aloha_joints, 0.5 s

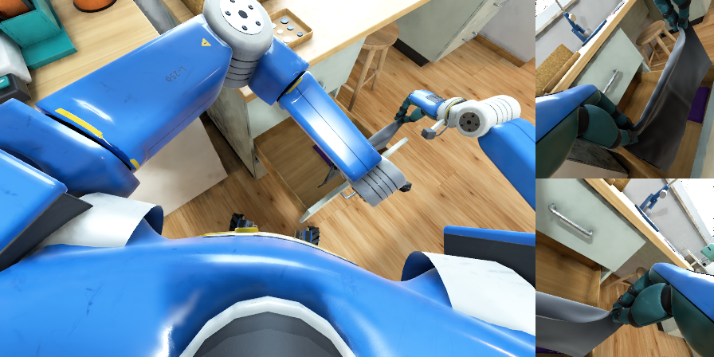R joints 13 65 -24 104 58 -40 9, 575 -327 669, 16 6 -98, 92 35 17, 0, tips 15 38 126, 21 51 126, 4 49 125. L joints 89 1 -98 103 49 -99 138, 386 -143 668, 9 2 -100, -97 -23 -9, 0, tips 14 -38 126, 21 -50 126, 5 -51 126. Torso joints 429. Base. Camera 108 7 1193, 36 6 -93, 17 -99 0
[1.545, 0.021, -1.718, 1.791, 0.857, -1.728, 2.417, 0.00, 0.014, -0.038, 0.126, 0.021, -0.050, 0.126, 0.005, -0.051, 0.126, 0.236, 1.137, -0.420, 1.816, 1.004, -0.699, 0.160, 0.00, 0.015, 0.038, 0.126, 0.021, 0.051, 0.126, 0.004, 0.049, 0.125, 0.429, 0.000, 0.000, 0.000]

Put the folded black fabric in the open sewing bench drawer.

[1.549, 0.025, -1.711, 1.797, 0.861, -1.733, 2.414, 0.00, 0.017, -0.056, 0.119, 0.020, -0.039, 0.121, 0.004, -0.046, 0.123, 0.240, 1.143, -0.420, 1.820, 1.008, -0.703, 0.164, 0.00, 0.017, 0.057, 0.119, 0.020, 0.039, 0.121, 0.004, 0.045, 0.123, 0.373, 0.000, 0.000, 0.000]
